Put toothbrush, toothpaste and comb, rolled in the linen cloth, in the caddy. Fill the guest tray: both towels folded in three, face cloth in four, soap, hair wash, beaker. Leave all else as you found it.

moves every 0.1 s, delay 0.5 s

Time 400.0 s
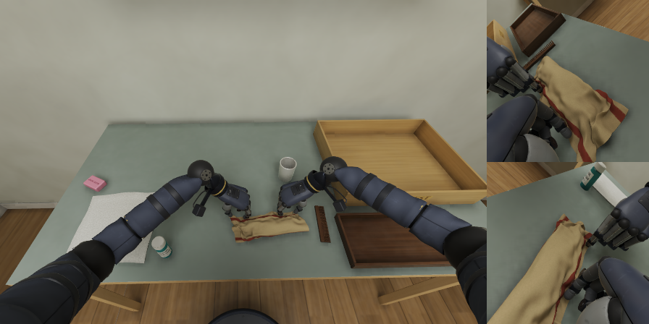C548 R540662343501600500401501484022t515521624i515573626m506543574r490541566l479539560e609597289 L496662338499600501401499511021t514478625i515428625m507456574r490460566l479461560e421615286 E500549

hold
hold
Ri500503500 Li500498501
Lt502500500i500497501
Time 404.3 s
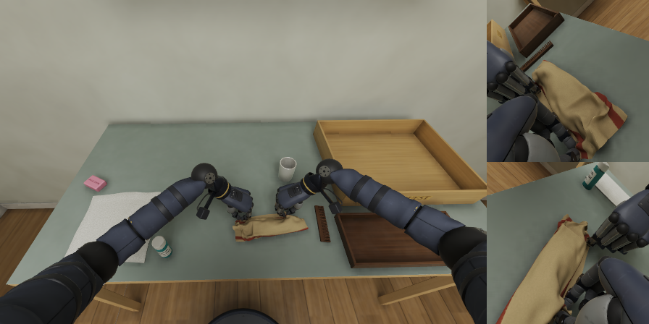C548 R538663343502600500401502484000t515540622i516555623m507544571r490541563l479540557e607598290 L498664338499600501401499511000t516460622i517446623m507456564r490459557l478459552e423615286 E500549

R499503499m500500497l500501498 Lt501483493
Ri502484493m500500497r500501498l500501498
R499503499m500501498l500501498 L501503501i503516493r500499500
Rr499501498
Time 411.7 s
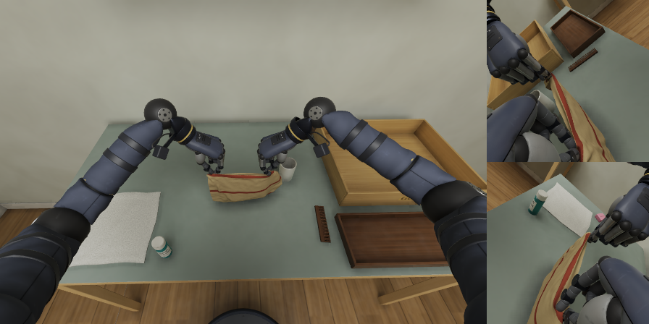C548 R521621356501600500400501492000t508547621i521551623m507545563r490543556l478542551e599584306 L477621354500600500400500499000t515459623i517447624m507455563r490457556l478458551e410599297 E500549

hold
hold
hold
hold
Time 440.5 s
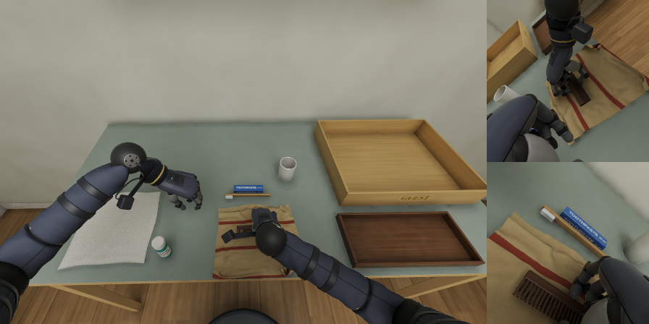C548 R513666327500600500496500600017t517525607i518567608m506545564r490541557l478541552e584626263 L461635331500600500400500499012t515473624i515434626m506457575r490460566l479461560e391603273 E500549

Rt500501500i500499500
Rt500499500i500501500r500499500
Rt500497500i500502500r500499500
Rt500496501i500503500
Rt499495500i499504500
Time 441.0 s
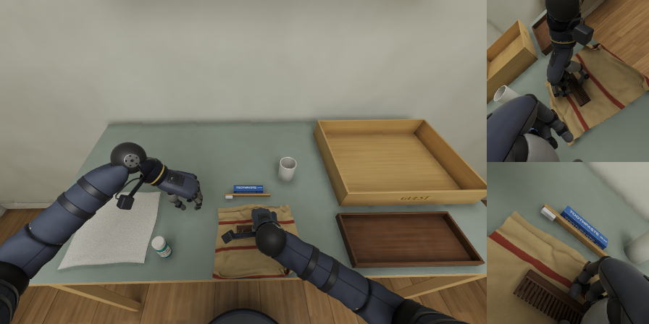C548 R512666328500600500496500600017t517525607i518567608m506545564r490541557l478541552e584626264 L461635331500600500400500499012t515473624i515434626m506457575r490460566l479461560e391603273 E500549

Rt499498500i499504500m500499504r500500502l500499502
Rt500499499m500500506l501498503
Rm500499507r500499506l500499505
Rm500500505
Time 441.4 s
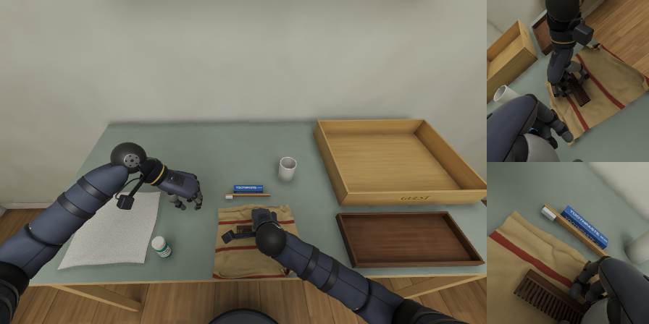C548 R513667327500600500496500600019t517523607i517569608m506545564r490541558l478541552e584626263 L461635331500600500400500499012t515473624i515434626m506457575r490460566l479461560e391603273 E500549

Rm500500504r500500504l501499503
Ri500500499m500500502r500500502l501500502
Rr500500502
Rl500500501
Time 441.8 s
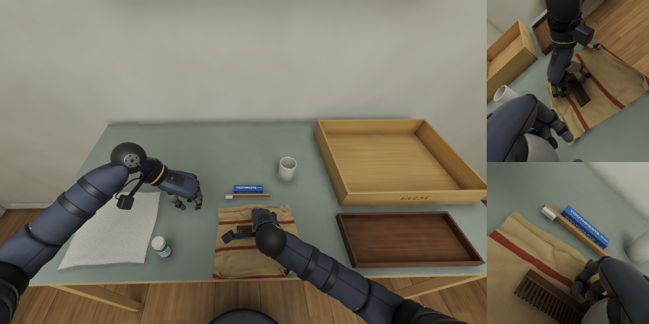C548 R513667328500600500496500600024t516520607i516573608m506544569r490541560l479539554e584626263 L461635331500600500400500499012t515473624i515434626m506457575r490460566l479461560e391603273 E500549

R501498500r500500501l500500501
R501496500
R500493500
R500491500
R500488500
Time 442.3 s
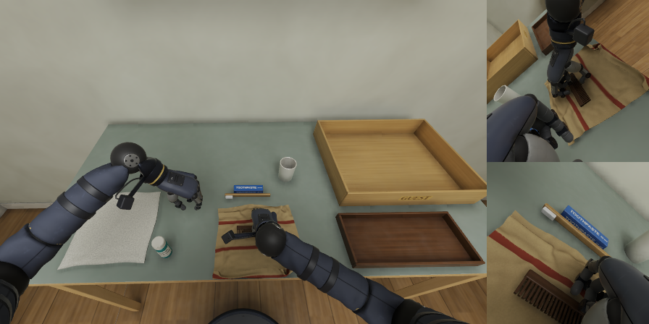C548 R513667328500600500496500600024t517520606i516573607m506544574r490540565l479539559e584626263 L461635331500600500400500499012t515473624i515434626m506457575r490460566l479461560e391603273 E500549

R500486502i500501500
R500486507
R499486514t500499500i500502500
R499487525500501500500i500501500e493495521
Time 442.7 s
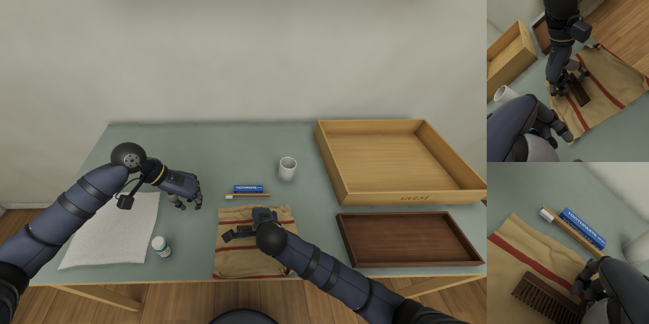C548 R513664327500600500496500600024t517520606i516574607m506544574r490540566l479539559e584626264 L461635331500600500400500499012t515473624i515434626m506457575r490460566l479461560e391603273 E500549

R498487534t500498500i500502500e490493527
R497486541e487491530
R496485544500501500500t499498500i499502500
R495487543
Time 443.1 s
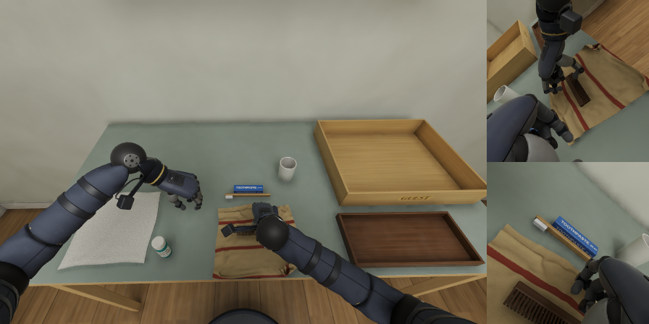C548 R512658331499600500496500600025t517520606i516575607m506544574r490540566l479539559e583625267 L461635331500600500400500499012t515473624i515434626m506457575r490460566l479461560e391603273 E500549

R495490538t499497501i499502501
R495492530
R495493523t500498501i500502501
R495495515t500499501i500501501
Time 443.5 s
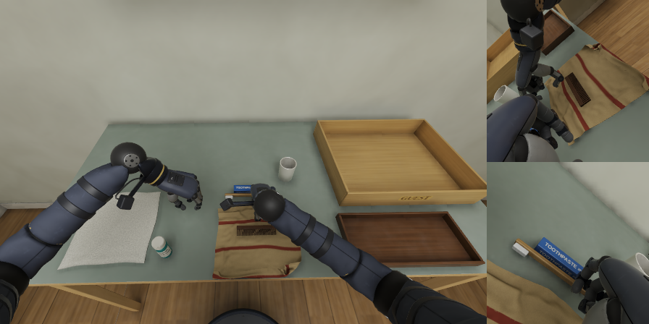C548 R511652347500600499497501600028t517518606i516577607m506544574r490540566l479539559e578622279 L461635331500600500400500499012t515473624i515434626m506457575r490460566l479461560e391603273 E500549

R496496509
hold
hold
hold
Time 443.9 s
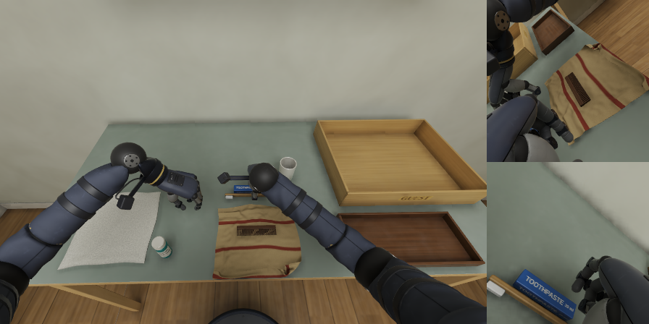C548 R509649361500600499498501600032t516515607i516579608m506544574r490540566l479539559e571618288 L461636331500600500400500499012t515473624i515434626m506457575r490460566l479461560e391603273 E500549

R500500500
hold
Rt501498504i500503505m500500505r500500501
Rt501492512i501511513m499503521r500498512l501499504
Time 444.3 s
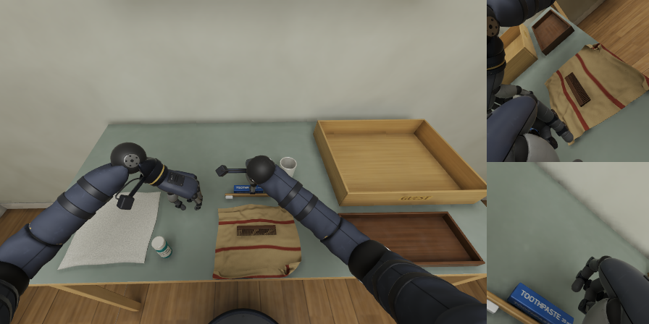C548 R507648364500600500498500600032t516514608i516579609m506544574r490540566l479539559e570617290 L461636331500600500400500499012t515473624i515434626m506457575r490460566l479461560e391603273 E500549

Rt501483514i502520514m498525542r498512541l501501526
Rt497479510i504518509m498548543r495539553l497524546
Rt500483504i505513502m499557528r497565540l491558539
Rt501490500m500534509r500548516l491560517
Rt500496500m500519501r502524501l497537499
Rm500507499r501512498l501514495
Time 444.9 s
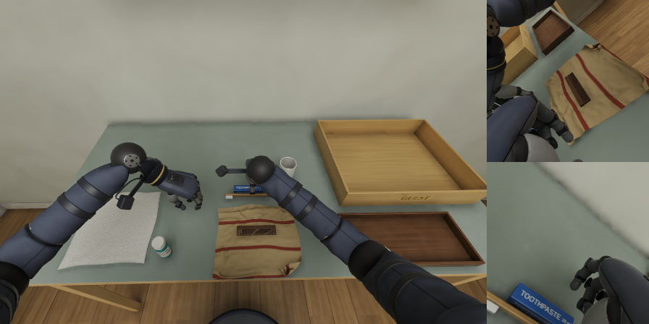C548 R507648364500600500498500600050t517506619i516592622m505548598r490538583l480537567e570617290 L461636331500600500400500499012t515473624i515434626m506457575r490460566l479461560e391603273 E500549

Ri500501500l501507496
Rt500502501i500499501m500499500r500504499l500504498
R500501500t500502501i500498501
R499503500t500503501i500496501m500499500r500500499l500499501
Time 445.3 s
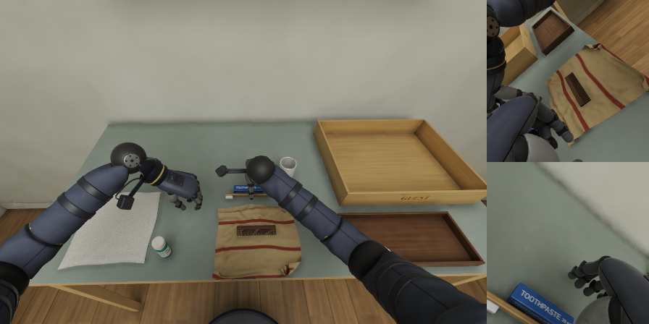C548 R507648364500600500498500600096t516488623i521605624m504601626r488598623l471598606e570617290 L461636331500600500400500499012t515473624i515434626m506457575r490460566l479461560e391603273 E500549

R498505501t500505501i500494501m500496500r500496500l500496502
R498508502t500505501i500494501m500495500r500495500
R497510503t500511500i500490500m500488500r500488500l500493503
R497512503t500505500i500495500m500489500r500489500
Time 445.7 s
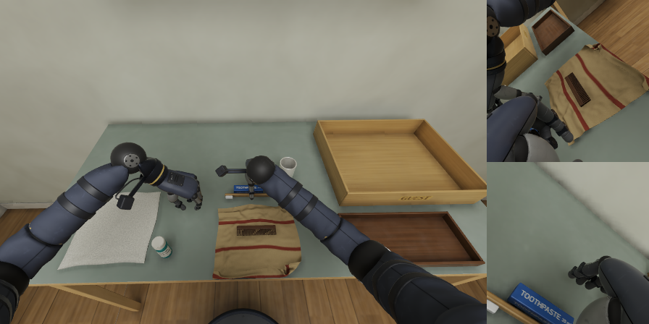C548 R507648364500600500498500600096t515489624i521605625m504604626r488605622l472603603e570617290 L461636331500600500400500499012t515473624i515434626m506457575r490460566l479461560e391603273 E500549

R498512503t500510500i500490500m500488500r500489500l500494503
R498512502t500511500i500490500m500489500r500489500l500490503
R498512500m500495500r500495500
R499511499t500503500i500497500m500496500r500495500
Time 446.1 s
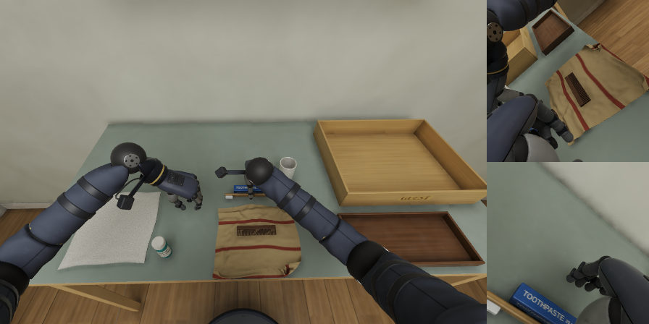C548 R506651364500600500498500600086t515496625i521596626m504598625r488599622l472598606e569618289 L461636331500600500400500499012t515473624i515434626m506457575r490460566l479461560e391603273 E500549

R500510500t500498500i500501500m500499500
R499510500t500502500i500498500m500498500e501500500
R499510500t500502500i500498500
R500508501i500499500
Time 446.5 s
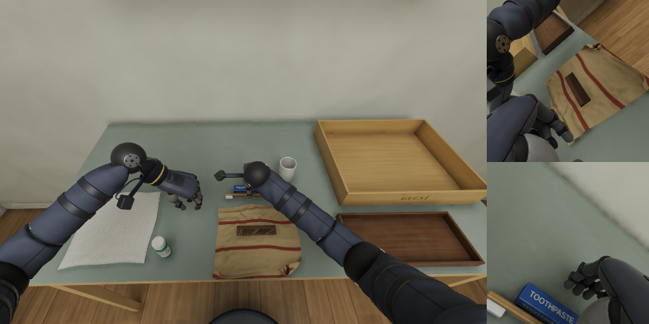C548 R505656365500600500498500600062t515508625i521585626m504585625r488586622l472588609e567618289 L461636331500600500400500499012t515473624i515434626m506457575r490460566l479461560e391603273 E500549

R500505500t500506499i500497499m500498499
R500504500t500501500i500500499m500500499
Ri500501500m500501500
hold
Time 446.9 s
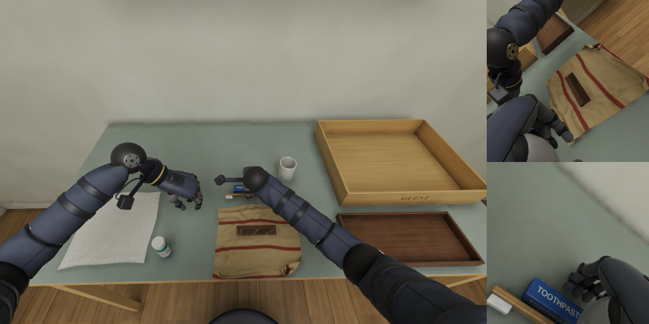C548 R505661365500600500498500600057t515510625i521582626m504582626r488583622l472585610e567619288 L461636331500600500400500499012t515473624i515434626m506457575r490460566l479461560e391603273 E500549

Rt500498500
hold
Rt500500499i500499500m500499500r500499500l500501500
Rt500501500r500496500l500496500
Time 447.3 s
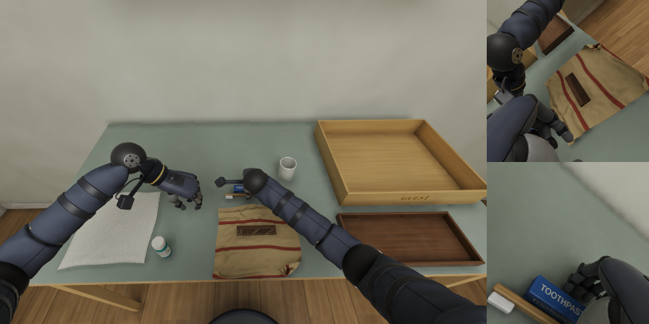C548 R505663365500600500498500600054t515513625i521582625m504582625r488583622l472585610e567619288 L461635331500600500400500499012t515473624i515434626m506457575r490460566l479461560e391603273 E500549

Rt500506500i500497500m500498500
Rt500511500i500494500m500497500
Rt500512499i500494500m500496500
Rt500510498i500493499m500495499
Rt500498500i500499500m500499500r500499500l500501499
Rt500497501i500499500r500496500l501496499
Rt500501500i500498500m500500501r500493500l501492500
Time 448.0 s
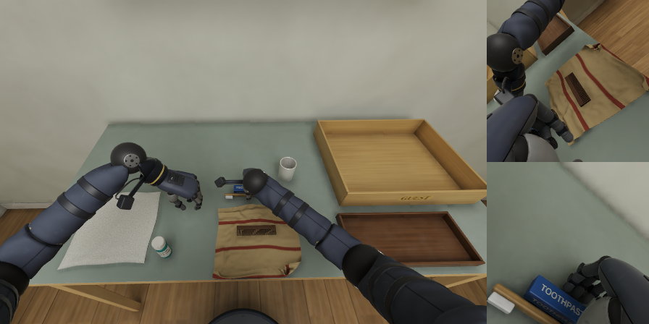C548 R505663365500600500498500600052t515514624i521581626m504581625r488579622l472581610e567619288 L461635331500600500400500499012t515473624i515434626m506457575r490460566l479461560e391603273 E500549

Rt500508499i500495500m500498500l500493500
Rt501510498i500495499m500497499r500496500
Rt501509498i500495499m500496499r500497500l500498500
Ri500495499l500498500
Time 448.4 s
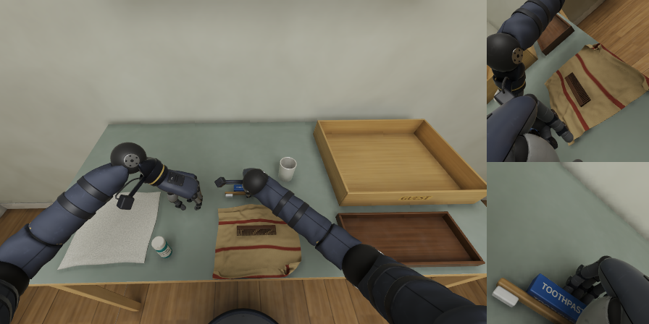C548 R505663365500600500498500600037t515524623i521574625m504577625r488579622l472581609e567619288 L461635331500600500400500499012t515473624i515434626m506457575r490460566l479461560e391603273 E500549

Rt500507499m500498500
Rt500507499i500494499r500497499
Rt500508499m500499500l500499500
Ri500493499m500498500l500499500
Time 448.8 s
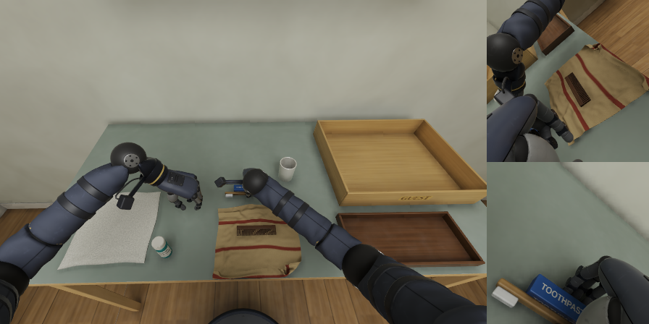C548 R505663365500600500498500600033t515526623i521572625m504576625r488573622l472573609e567619288 L461635331500600500400500499012t515473624i515434626m506457575r490460566l479461560e391603273 E500549

Rt500509498r500498500l500499500
Rl500498500
Rt500508498i500494499
Rt500509498
hold
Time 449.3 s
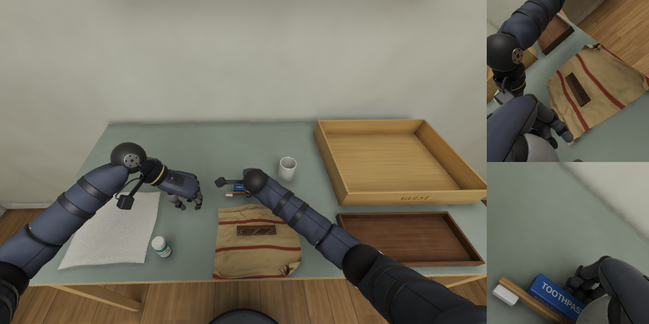C548 R505663365500600500498500600032t516526624i521572625m504573625r488572622l472571609e567619288 L461635331500600500400500499012t515473624i515434626m506457575r490460566l479461560e391603273 E500549

Rr500498499
hold
hold
hold
Rr500499500l501499500
Rt499510498
hold
Rr500498500
Rl500499500
Rl499500500
Rr500497499
Rl500499500
hold
Rr500498500l501499500
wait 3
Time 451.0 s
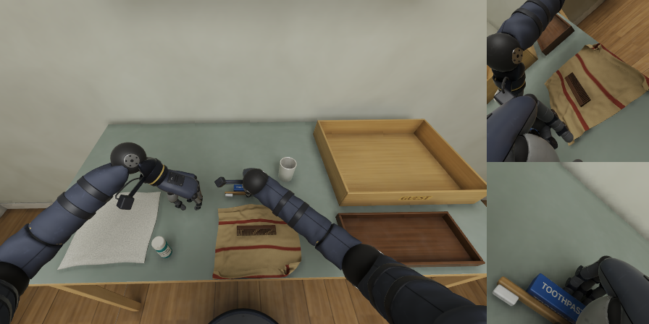C548 R505663365500600500498500600031t515526624i521572625m504573625r488571622l472570609e567619288 L461635331500600500400500499012t515473624i515434626m506457575r490460566l479461560e391603273 E500549

hold
hold
hold
hold
hold
Rr501497499l499500500
hold
Rl500499500
Rr500498499
hold
hold
Rr500499500
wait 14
Ri499494499
hold
hold
hold
Rt500508498
Rt500509498
hold
Rt500510498
hold
hold
hold
hold
hold
hold
hold
hold
hold
hold
hold
Rt499510498
hold
hold
hold
hold
hold
hold
hold
hold
hold
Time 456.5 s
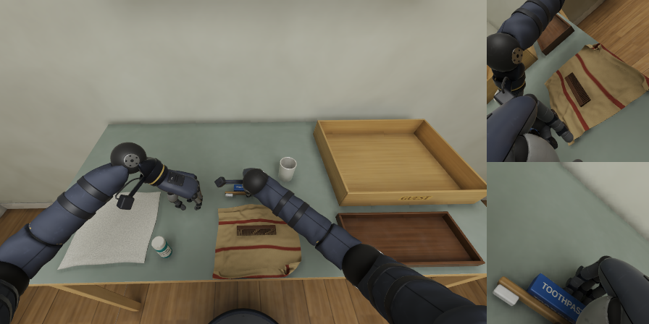C548 R505663365500600500498500600031t515526624i520572625m504573625r488572622l472570609e567619288 L461635331500600500400500499012t515473624i515434626m506457575r490460566l479461560e391603273 E500549

hold
hold
hold
hold
Rt500510497
hold
hold
Ri500493499
hold
hold
hold
Rl500499500
hold
hold
hold
hold
hold
Rt499510498
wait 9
Ri501494499
hold
hold
R500499500
R500497500
R500495500r500499500
R500493499
R500491498i499494499
R500490498t500510497m500498499
R500490496
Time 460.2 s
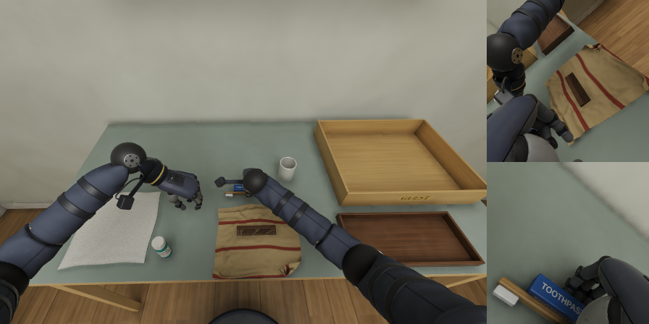C548 R505662365500600500498500600031t515526624i521572625m504573625r488572622l472570609e567619288 L461635331500600500400500499012t515473624i515434626m506457575r490460566l479461560e391603273 E500549

R502492492
R503494485t500510498
R505494477500499500500l501499500
R505495470
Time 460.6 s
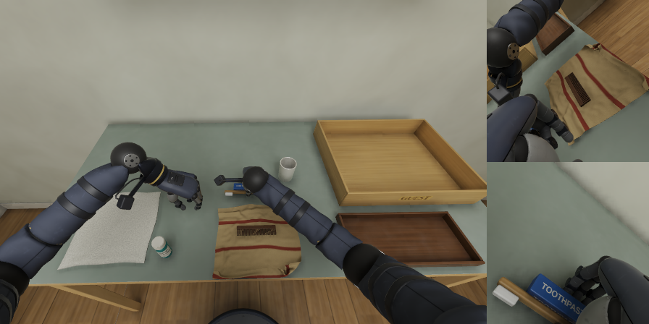C548 R505659365500600500498500600031t515526624i521572625m504573625r488572622l472570609e567619288 L461635331500600500400500499012t515473624i515434626m506457575r490460566l479461560e391603273 E500549

R506497467
R506498468l500499500e514505483
R505499469m500499500e514504485
R505500469
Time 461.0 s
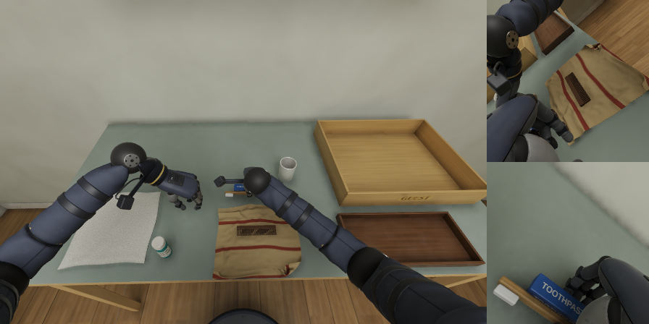C548 R506656360500600500498500600031t515526624i521572625m504572624r488572622l472570609e569619287 L461636331500600500400500499012t515473624i515434626m506457575r490460566l479461560e391603273 E500549

R506501467
R506502469m500498500
R504503472
R503504478
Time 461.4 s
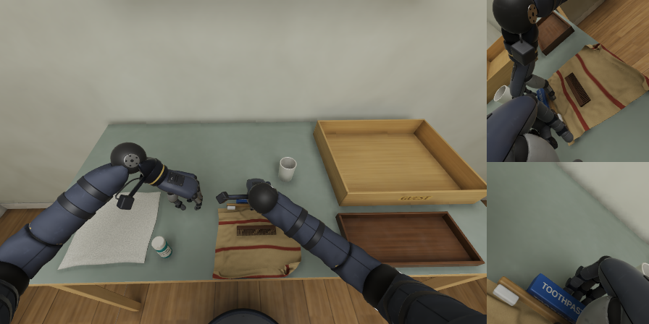C548 R509655345499600500497500600031t515526624i521572625m504572624r488572622l472570609e577623277 L461636331500600500400500499012t515473624i515434626m506457575r490460566l479461560e391603273 E500549

R501505485
R500506492500499500500
R500507497
R501507498
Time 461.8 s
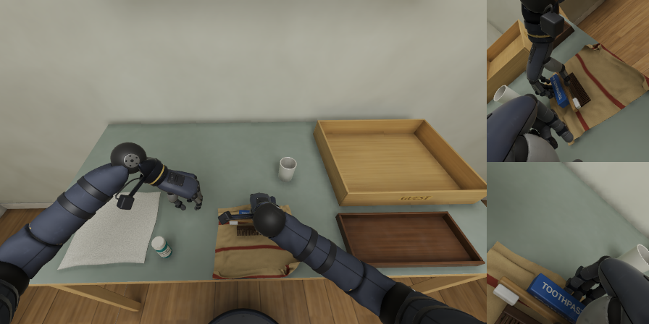C548 R511655333499600500497500600031t515526624i521572625m504573625r488572622l472570609e581625271 L461635331500600500400500499012t515473624i515434626m506457575r490460566l479461560e391603273 E500549

R501505499
R500502499
hold
hold
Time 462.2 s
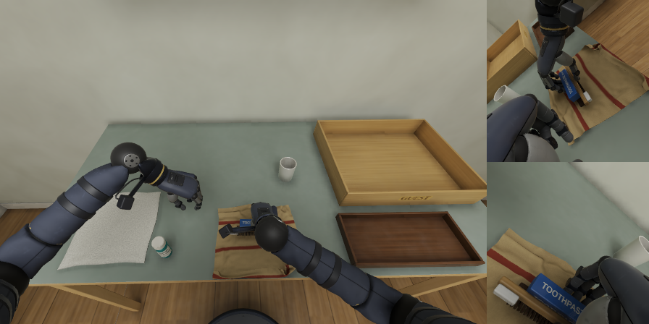C548 R512658327499600500496500600031t515526624i521572625m504572625r488572622l472570609e583626265 L461636331500600500400500499012t515473624i515434626m506457575r490460566l479461560e391603273 E500549

hold
hold
hold
hold
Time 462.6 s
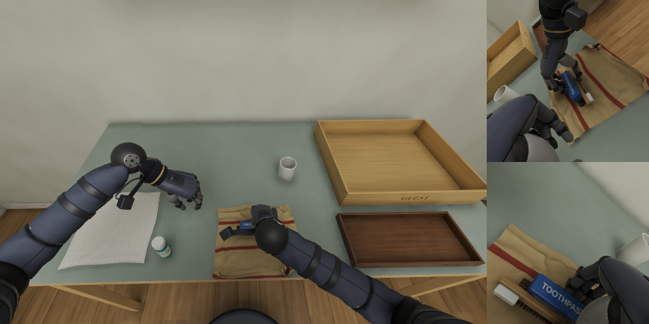C548 R512659327500600500496500600031t515526624i521572625m504572625r488572622l472570609e584626265 L461636331500600500400500499012t515473624i515434626m506457575r490460566l479461560e391603273 E500549

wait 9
Rl500499500
hold
hold
hold
hold
Rm500498499
hold
hold
hold
hold
R500501500t500512497i500492499
R500502500t500515496i500491498m500497499r500498500
R500503500
R500503501t500517495i500490498m500496499
Rr500497500l500498500
hold
hold
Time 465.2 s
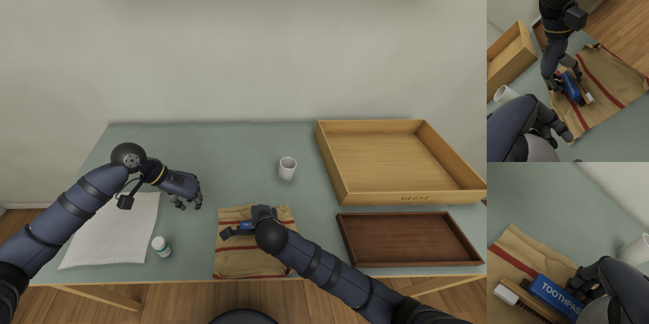C548 R512660327499600500496500600031t515527624i521572626m504572625r488572622l472570610e584626265 L461636331500600500400500499012t515473624i515434626m506457575r490460566l479461560e391603273 E500549

Rt500513497i500492499m500497500
Rt499508498i500495499m500499500
Rt500506499i500496500r500498500l500499500
Rt500502500i500498500r500499500l500500499
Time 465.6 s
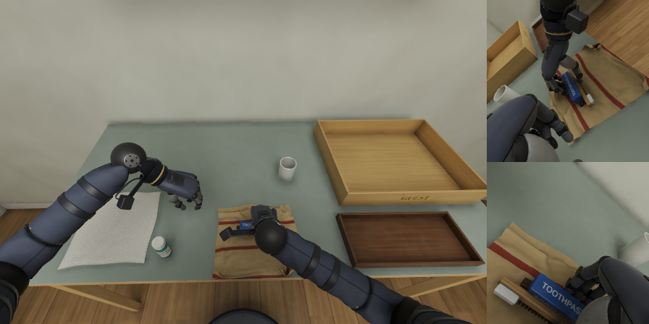C548 R512660327500600500496500600030t515527624i521572625m504572624r488571622l472569610e583626264 L461636331500600500400500499012t515473624i515434626m506457575r490460566l479461560e391603273 E500549

Rt500500499i500501500m500501500r500501500l500501500
Rt500499500i500502500m500502500r500503500l500503500
Rt500498500i500504500m500504500r500504500l500504500
Rt500496500i500504500m500505500r500505500l500505500
Rt500493500r500506499l500509500
Rm500501500r500504499
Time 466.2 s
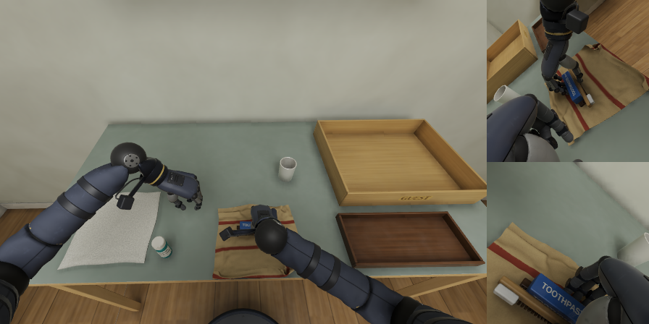C548 R512660327500600500496500600033t515525624i521572626m504572625r488571623l472569609e583626264 L461636331500600500400500499012t515473624i515434626m506457575r490460566l479461560e391603273 E500549

Rr500501499l501504500
Rt500498500
hold
hold
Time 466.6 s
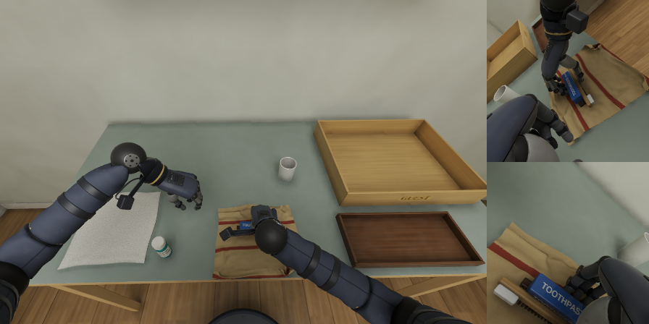C548 R512660327499600500496500600042t515521624i521577626m504577625r487577622l472576609e583626264 L461636331500600500400500499012t515473624i515434626m506457575r490460566l479461560e391603273 E500549

R500498500 L501500500
R500495500 L501501501
R500492500 L502502502
R499489500 L503502503
R499487500e499498507 L505503504
R499487500 L506504505
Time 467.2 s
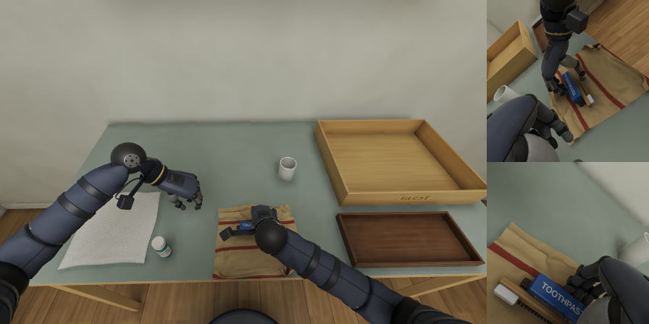C548 R512660327500600500496500600046t515517624i521577626m504577625r487578621l473580609e584626264 L461636331500600500400500499012t515473624i515434626m506457575r490460566l479461560e391603273 E500549

R500488500499498500500 L507504505
R500490501500495500500 L508504505500501500500t500501500i500499500
R503492503500490500500 L508504504500502500500
R505493504500486500500 L509505504500502500500t500502500i500498500
